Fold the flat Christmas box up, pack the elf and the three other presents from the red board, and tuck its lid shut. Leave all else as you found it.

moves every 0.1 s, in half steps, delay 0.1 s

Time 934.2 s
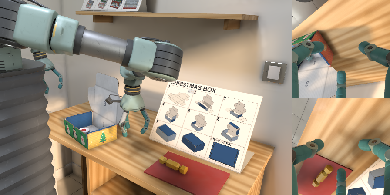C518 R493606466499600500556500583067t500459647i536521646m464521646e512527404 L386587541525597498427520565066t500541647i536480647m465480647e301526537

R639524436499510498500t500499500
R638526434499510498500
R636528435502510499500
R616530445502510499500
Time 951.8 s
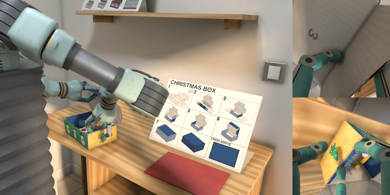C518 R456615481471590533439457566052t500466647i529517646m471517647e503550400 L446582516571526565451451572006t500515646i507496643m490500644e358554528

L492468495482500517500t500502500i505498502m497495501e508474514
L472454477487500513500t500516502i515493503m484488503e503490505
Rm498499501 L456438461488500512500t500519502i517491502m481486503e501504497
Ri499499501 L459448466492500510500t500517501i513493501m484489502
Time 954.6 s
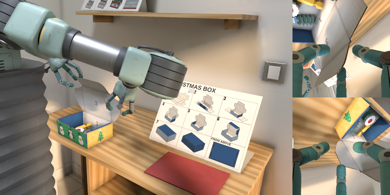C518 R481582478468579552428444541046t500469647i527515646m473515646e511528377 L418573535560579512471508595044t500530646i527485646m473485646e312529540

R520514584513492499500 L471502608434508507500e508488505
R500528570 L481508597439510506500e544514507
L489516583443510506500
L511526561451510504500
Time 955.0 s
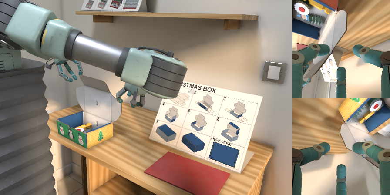C518 R485582489466575556426441533044t500470647i526515646m474515646e511532385 L414574551557580482473538588045t500530646i527485646m474485646e313528541

L549542527464506503500
L572552499480504502500
L558542488
hold
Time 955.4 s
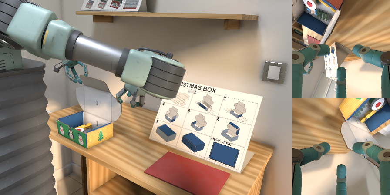C518 R485583490466575557426442533044t500470647i526515646m474515646e511533386 L421582558554574460476559577045t500531646i527485646m474485646e332534542

hold
hold
hold
R497498499
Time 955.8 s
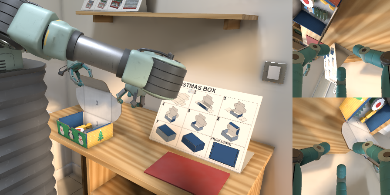C518 R485583490466575557426442533044t500470647i526515646m474515646e511533386 L423583557554574460476559577045t500531646i527485646m474485646e333534541

hold
L502496496
hold
hold
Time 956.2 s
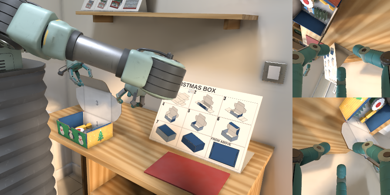C518 R485583490466575557426442533044t500470647i526515646m474515646e511533386 L423583557554575460476559577045t500531646i527485646m474485646e333534541

hold
R486502515502490499500 L472488496501492497500
R477508532503482498500 L447484492501484497500
R468512547503476498500 L427494483502476496500
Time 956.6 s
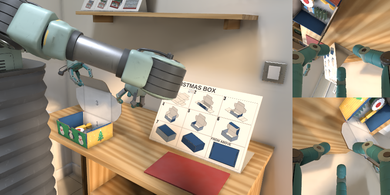C518 R484583491465575556425442530044t500470647i526515646m474515646e510534389 L422582557555574462475558577045t500531646i527485646m474485646e328534541

R464516549502476496500 L430512472502476499500
R465524547501480497500 L462536464502484499500
R470532539 L502548464
R475534529 L526546470499496498500
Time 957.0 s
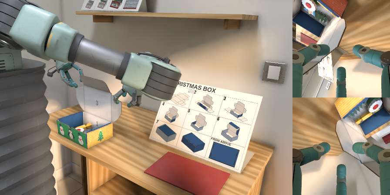C518 R479586499459575552421442520044t500470647i526515646m474515646e509537397 L412584554559574469466558574045t500531646i527485646m474485646e315535539

R482530520t500504500i497498500m503498500 L530534480t500496500i497502500m503502500
R485516507t500511500i491494500m509494500 L514518485t500489500i490505500m510506500
R487504494t500506498i493496498m506496498 L501508486t500495499i494503498m506503498
Rt500502500i498499500m501499500 L493500488t500498500i498501500m501501500
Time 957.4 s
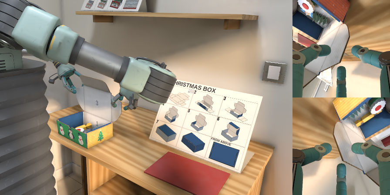C518 R476592503458575551420442519036t500475647i523513647m477513646e507541402 L417591550560574470465558573037t500526647i523487647m477487646e317539538

Rt500501500i499499500m501500500 Lt500496500i497502500m503502500
Rt500510497i490494496m511494496 Lt500497500i498501501m502501501
Rt500513495i485491493m516491493 L499498498t500496500i497502500m503502500
Rt500517492i480488488m520488488 Lt500496500i496502500m504502500
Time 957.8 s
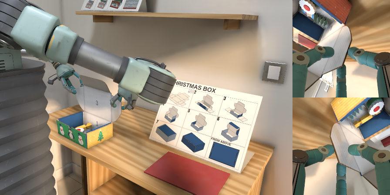C518 R475591502458575552420443519024t500480646i517510645m483510645e507541402 L416591549561574470465558573027t500521646i519489646m481489646e316540537

R499498498t500514493i483490489m517490489 Lt500496500i496502500
Rt500510496i487493493m510495495 Lt500496500i496502500m504502500
Ri487493493 Lt500495500i496502500m504502500
Lt500501500i496502500m504502500
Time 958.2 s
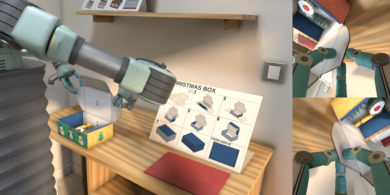C518 R475592502458575551420443519001t500491642i509505642m495502640e507541402 L416592549560574470465558573017t500516647i514492646m486492646e316540537

Lt500502500i496502500m504502500
Lt500502500i496503500m504502500
Li496503500m504502500
Li496503500m504502500
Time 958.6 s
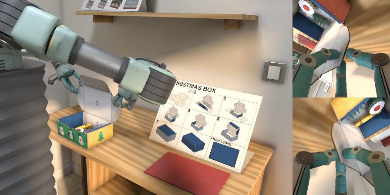C518 R475592502458575551420442519001t500491643i509505642m495502640e507541402 L416592549560574470465558573011t500517647i510494647m490494646e316540537

Li500500499m504503500
Lt500493497i491505495m508505495
R496498498500502500500 Lt500485493i482510488m517510488
R493498492500514500500 L493498492501488502500t500485493i480511487m517509487
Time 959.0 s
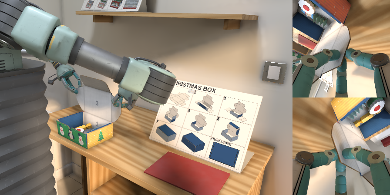C518 R475592502458575552420442519001t500491643i509505642m495502640e507541402 L416592549560574470465558573003t500513645i508496646m494499645e316540537

R487498487500526500500 L489496486501474502500t500489494e470490497
R483498482502536499500 L486496480501462502500t500489494i480511486m516507489
R480498482502540499500t500509495i485492491m510495494 L485496479500460500500t500488493i478512484m518508487
R478498483500540500500t500511494i483491489m512494492 L487496478499458498500t500486491i476514481m520509484
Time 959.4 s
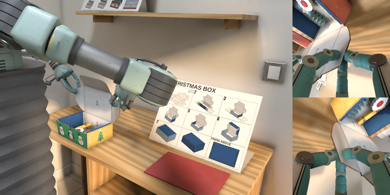C518 R473592501466575557424443530001t500491643i509505642m495502640e508541398 L415592547563575480454558568001t500511644i509496646m495500644e312538537

R477500486500540500500t500511493 L491496477499460498500t500485491i474514481m521509484
R478498487500542500500 L493498476500458500500
R478500490501542502500 L495498475500460500500m520509484
R476498491501542502500 L498496473500458500500
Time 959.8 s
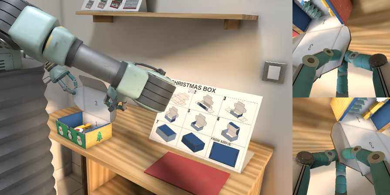C518 R470592498483575564434443549000t500491642i509505642m495502640e506545395 L413592544567575497438558553001t500511644i509497646m496500643e305538535

R470498492501542502500 L500496469500458500500
R460500496500542500500 L504496460500458500500
R452500498500542500500 L509498453500458500500
R446500504500542500500 L514498450501458497500
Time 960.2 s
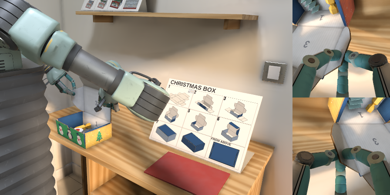C518 R465592497499575567448443563000t500491642i508504642m495501640e502553398 L413592538565575513427557537000t500511644i507497646m495502643e305543533

R446500511500540500500 L521498450501458497500
R447500520500540500500t500513493i482490488m514494491 L531498454499460498500
R451502523502538499500m515495491 L533498457500462500500
R457508510507528496500 L519506461506474494500i477513481
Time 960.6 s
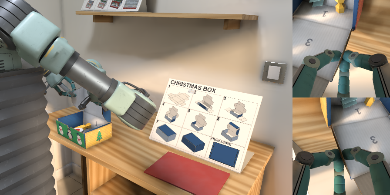C518 R457591499515574565465442574001t500491643i508505643m493499640e493563409 L417591532561574529421558518001t500511644i506497646m493504643e313552530

R464518491514514489500i482489487 L498516462514486489500
R470526474519502484500m517497491 L483524464519496484500
R472532468520498483500t500514492i482487486 L477530462520502483500m523505485
R474536469520496483500 L477534465520504483500i477514480
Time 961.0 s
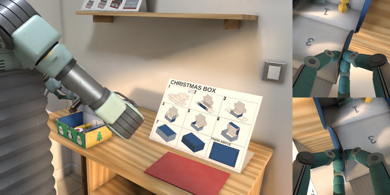C518 R453594498524567570466438571001t500491643i507506643m493498640e487570409 L416593527563567539423562518002t500511644i506496646m493504643e313559526

R475538473520496483500i483486486 L479536468522504482500
R478540476522496482500 L480538470522504482500
R481544476522496482500 L482540474523504484500i477515480m523504485
R482548478519496482500m518498491 L485542474521504485500e467526457
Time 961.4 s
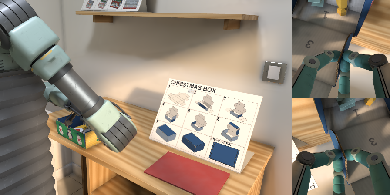C518 R449600493530553579458433561001t500491643i507506643m493498640e482576398 L412600523571553547431567528002t500511644i506496646m493504643e303567515

R483548480519496482500i483485486 L486544476521502485500e472526456
R485550483519498482500i484485486 L488546479522502482500
R488548484520496483500 L489544481521504485500
R491536489513496487500i484484486 L494532485514504489500
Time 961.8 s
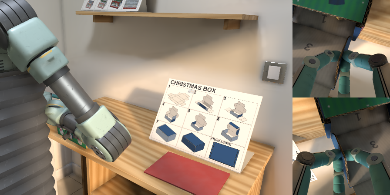C518 R448606490535541584451431554001t500491643i506506643m493498640e479578394 L410606520575541552437569536002t500511644i506497646m493504643e299570509

R494522494 L497518490
R496510498
Rm519499490
Lm523503485
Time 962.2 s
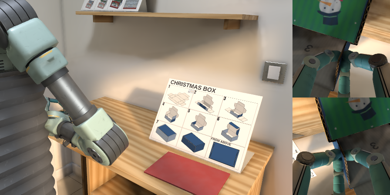C518 R447609489535535587447431549001t500491643i506506643m492498641e477580391 L409608519577535553440570540002t500511644i506497646m493504643e297573505

Ri484483486 L501500497t500488494i482512486m518503490
L497498499t500496498i494504496m506501497
L495496503t500501500i501500500m499500500
L491496505t500502500i502499500m498499500
Ri485483485m519500490 L489494504t500502499i503499499m497498500
L479494489t500503499i503498499m496497500
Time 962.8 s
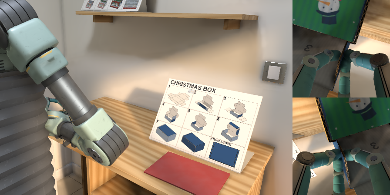C518 R447609489535535587447431549001t500491643i506506643m492498641e477580391 L409608520577535553440570540006t500514645i508496646m491504643e297572505

Ri485483485 L469494472t500506500i509494500m490490502
L464494459t500504501i509494501m489486503
L461494458499500503500t500503502m490485503
Ri485483485 L464488482489500516500m493489503e478472518
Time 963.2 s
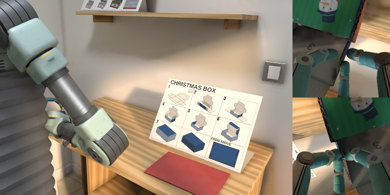C518 R447609489535535587447431549000t500492643i507506643m493499641e477580391 L404607517577536553440569540020t500519645i515491646m483496645e293571503

Rm517495490 L464482510477502532500t500501501m496490502e492444561
L467474534467504546500m500496501e504420593
L465474539463506550500m504503500e511412596
Re506498506 L470468539463506550500t500502500i500501499m503504499e523406596
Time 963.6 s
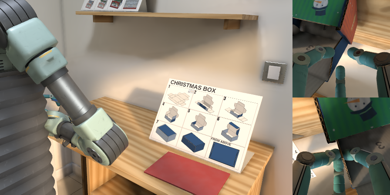C518 R446609489535535587447431549000t500491643i507505643m493499641e477580392 L397605517569556546429563532034t500521646i522486648m477484647e291560514

L475460536463506550500e537406592
L486452527462504549500t500504500i502500499m498500499e552412588
L501446521462504549500i502499500m498499500
L511442514463504550500m499500500
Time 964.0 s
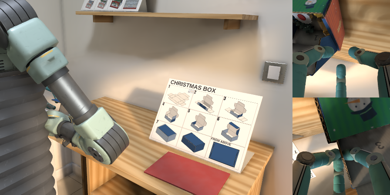C518 R446609489535535587447431549000t500491643i507505643m493499641e478579392 L393601522554579531416548523031t500523646i520489646m479488646e295548525

L519438512461506551500t500504500i504497500m497498500
L523434512460506554500t500501500i502499500m499499500
L527432510457506556500t500506500i505497500m495497500
L533432504456506559500t500502500i501499500m498499500
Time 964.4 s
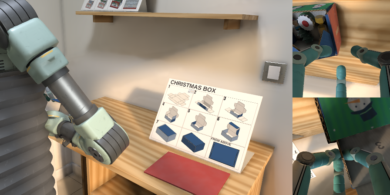C518 R446609489535535587447431549000t500491643i507505643m493499641e478579392 L394592524528595510405526518038t500527646i524486646m477486646e310536538

L541442494456506559500t500507500i506496500m494497500
L551456481456506559500t500502500i502499500m498499500
L562472467459504552500t500508500i508496500m492496500
L571482455465504547500t500503500i503499500m497498500
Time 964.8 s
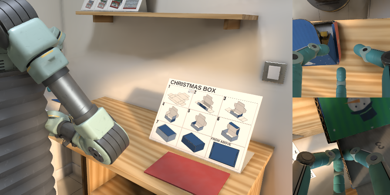C518 R446609489535535587447431549000t500491643i507505643m493499641e478579392 L399583524494599484402497518049t500533647i528484646m472484646e334522545

L582488439475502532500t500508500i508496500m492496500
L598490425487502517500t500506500
L601506419
L595532422i502498500e608536454
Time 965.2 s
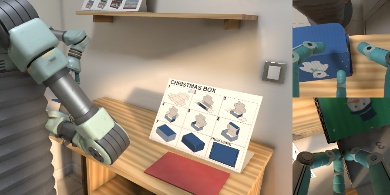C518 R447609489535535587447431549000t500491643i507505643m493499641e478579392 L412580514473591468405479522064t500541647i535480646m465480646e359517542

L569548440m499499500
L538548466
L512532486
hold
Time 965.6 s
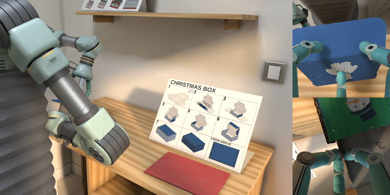C518 R447609489535535587447431549000t500491643i507505643m493499641e478579392 L426587503472590468405478522068t500542647i537479646m463479646e374522535

L497504499
hold
hold
L496498498500498500500
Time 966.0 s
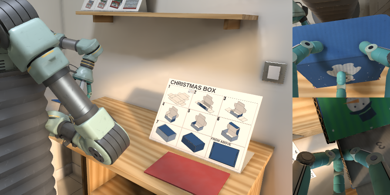C518 R447609489535535587447431549000t500491643i507505643m493499641e478579392 L426589503473591468405479522069t500542647i537479646m463479646e374524535

Rt500522485i476479475m525491480 L493498492500492500500
Rt500518488i479485481m521492484 L488498488502486499500
R502500496t500506497i493494495m508497496 L485500486503482498500
R506498494t500499500i501500500m499500500 L485500486503480498500
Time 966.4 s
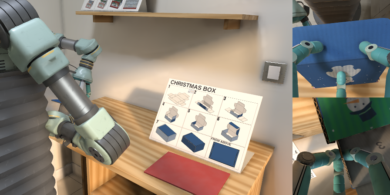C518 R447609489535535587447431549000t500492643i506505643m493499641e478579392 L426589502474591467404479517069t500542647i537479646m463479646e373524535

R506496494t500497500i502501500m498501500 L489500490
R505494492t500497500i503501500m497501500
R493494481t500497500i503501500m496502501
R481494465t500491501i510504501m491508503 Li500501501
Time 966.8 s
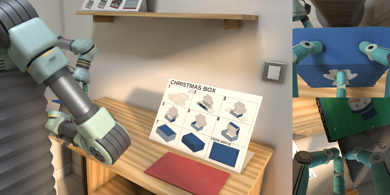C518 R448609488535536587447431550007t500488644i510508644m491500641e479579391 L424589501478591466403480510069t500542647i537478646m463479646e370525537

R470494453t500490502i512505502m490509504 L496498498i500501501
R470492450498498501500t500493502i508503503m493508504e495502473
R496484454485486507500t500495502i505502502m494506503e540466478
R526476461468472512500t500494501i504502501m495505502e593420484
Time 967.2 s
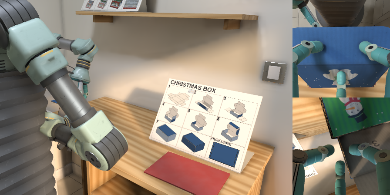C518 R444608481534537587447431550029t500478646i521512646m481509645e477580386 L424589500477591466403480510069t500542647i537479647m463479646e370525537

R550472470451458515500e631374496
R550478479441450519500m497503500e638346516
R543494498438446521500t500497500i502502500m497502500
R534508514437446524500t500497500i503502500m496502500
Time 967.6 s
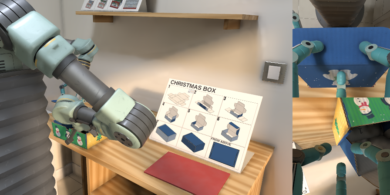C518 R450606476510562578440441554039t500472647i524514647m477513647e494563385 L424589501477591466403480510068t500542647i537480647m463479646e370525537

R525516530439448523500t500496500i503502500m496502500
R519518535441452522500t500499500i501500500m499501500 Li500499499
R509518539447454520500t500497500i503502500m497502500e531386633 Li500499499
R501518541450458518500e511402643
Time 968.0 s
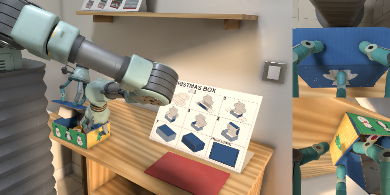C518 R454610479481585550431452554046t500469647i527515647m473515647e508540397 L424589500477591466403480510068t500542647i537479647m463479646e370525537

R494516541456464517500e494420639 Li500499500
R491508528471476510500
R492502514
hold
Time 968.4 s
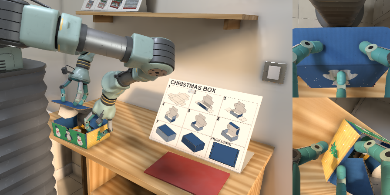C518 R453613485465591524424458550051t500467647i529517647m471517647e509525420 L424589501477591466403480510069t500542647i537479646m463479646e370525537

hold
R499498498
hold
Li500500501
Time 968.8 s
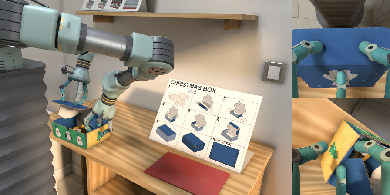C518 R453613484465591524424458550051t500467647i529517647m471517647e509525420 L424589500477591466403480510069t500542647i537478646m463479646e370525537

hold
hold
R495496499 L496500500
hold
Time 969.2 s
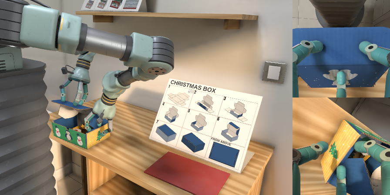C518 R453613485465591524424458550051t500467647i529517647m471517647e509526420 L424589501477591466403480510069t500542647i537478647m463479646e370525537

hold
hold
R497504502500498500500 L495502496503498498500i499500499
R497510502 L496502493507496496500
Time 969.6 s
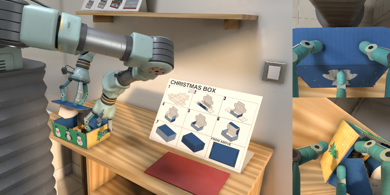C518 R453613485465591524424458550051t500467647i529517647m471517647e509525420 L424589501478591466403480510069t500542647i538478647m463479646e369525537

R497516502
R496514500500498500500 L497500495505498497500
R496512500 L495504496512500493500i499500500
L493508492521500488500
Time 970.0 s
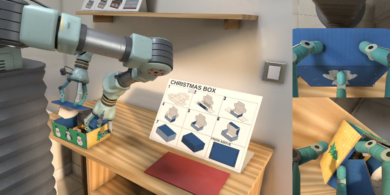C518 R453615485464590524424457548052t500467647i530518646m471517646e508527421 L424590500481593470402482507069t500542647i537479646m463479646e368525537

Ri500499501 L491512493529500483500
L491512493530500480500
Ri499498501 L492514495532500479500i498499501
L494514494530500480500
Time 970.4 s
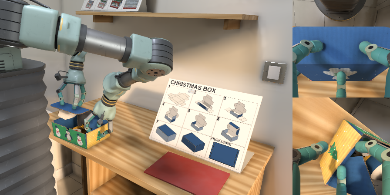C518 R453615485464590524424457548052t500467647i530518646m471517646e508527421 L423592499491599486400492505070t500542647i538479646m463479646e366525538

R496512498m499500501 L495518496531500482500e498516497
Rm499500501 L498518497531500482500
L497522499533500480500i497498500
L498526501532500479500
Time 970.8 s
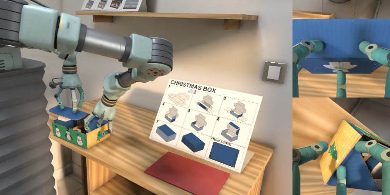C518 R453615485464590524424457548052t500467647i530518646m471517646e508527421 L423595499501600502400501505069t500542647i538480647m463479646e366526538

Ri499498502 L500530504530498480500i497498500
Rm498500501 L500532504526498485500
Ri499497502 L500522504517500490500
R497512499498500497500 L499512503
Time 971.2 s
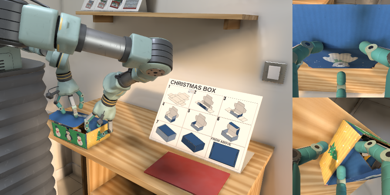C518 R452615485463590524424457548051t500467647i529517646m471517646e508527421 L424600499512598519401511505069t500542647i537478647m463479646e366530536

L499504503503500498500
hold
hold
Ri500497501
hold
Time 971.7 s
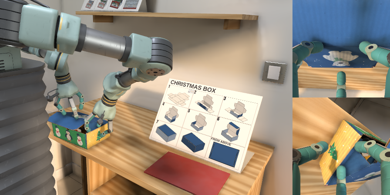C518 R453615485463590523424457548051t500467647i529517647m471517646e508526421 L424601500514597521401513506069t500542647i536478647m463479646e367532536

R495512499e494530494 Li499499500
Re492552479
Re489568469
Re485572467
Re482572469 L497498502
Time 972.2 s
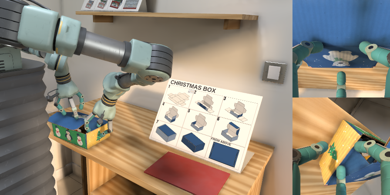C518 R452614485463590523424457548051t500467647i529517647m471516646e507534416 L424601500514597521401513506069t500542647i536479647m463479646e367532536

Re478572471
Re475572473 Li499500500
Rm499501502e471572475
Ri501497501e467572476
